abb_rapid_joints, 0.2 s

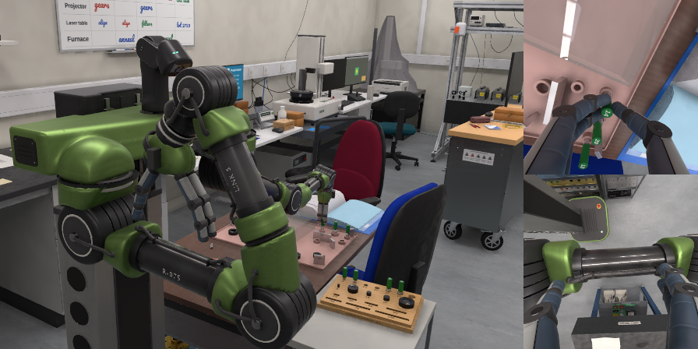R joints 2 78 132 2 111 -1, 252 -228 1261, 0 0 -100, 100 0 0, 126, tips 0 -75 146, 12 74 147, -12 74 147. L joints 89 56 38 -15 -50 -159, 74 990 805, -3 10 -99, -25 96 10, 3, tips 0 9 145, 12 -8 146, -12 -14 147. Torso joints 469. Base. Camera 745 -840 1586, -45 84 -29, 88 48 3
T_ROB_R: MoveAbsJ [2.4,77.6,131.6,1.6,110.7,-1.2], vmax, fine, tool0;
T_ROB_R: g_MoveTo 126.1;
T_ROB_R: Set_thumb [0.0,-74.8,145.6];
T_ROB_R: Set_index [11.5,73.6,146.7];
T_ROB_R: Set_middle [-11.5,73.6,146.7];
T_ROB_L: MoveAbsJ [88.6,56.3,38.1,-14.8,-50.5,-159.3], vmax, fine, tool0;
T_ROB_L: g_MoveTo 3.1;
T_ROB_L: Set_thumb [0.0,9.1,145.0];
T_ROB_L: Set_index [11.5,-8.3,145.9];
T_ROB_L: Set_middle [-11.5,-13.9,146.5];
Set_torso [468.7];
Set_base [0.0,0.0,0.0];

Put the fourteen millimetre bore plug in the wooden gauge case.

T_ROB_L: MoveAbsJ [88.6,56.2,40.3,-14.4,-52.6,-160.0], vmax, fine, tool0;
T_ROB_L: g_MoveTo 0.0;
T_ROB_L: Set_thumb [0.0,1.8,141.6];
T_ROB_L: Set_index [11.5,-4.7,144.4];
T_ROB_L: Set_middle [-11.5,-7.9,144.3];
Set_base [0.1,0.0,0.0];
